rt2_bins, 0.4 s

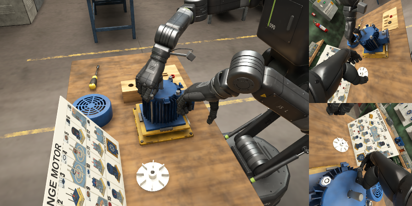R 608 108 181, 10 -8 -99, 66 75 0, 4, tips 18 33 106, 18 60 108, 6 43 74, -10 40 66, -21 39 59. L 497 289 243, 0 0 -100, -57 82 0, 59, tips 15 -10 125, 21 -84 126, 4 -84 125, -13 -85 122, -28 -87 109. Base. Camera 720 756 702, -15 -76 -64, -98 20 -1

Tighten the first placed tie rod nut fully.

0 128 128 128 128 128 126 255 128 131 127 128 125 127 128 128 125 128 128 125 129 128 126 128 128 128 128 128 128 97 128 128 128 128 128 128 128 128 128 128 128 128 128 128 128 128 128 128
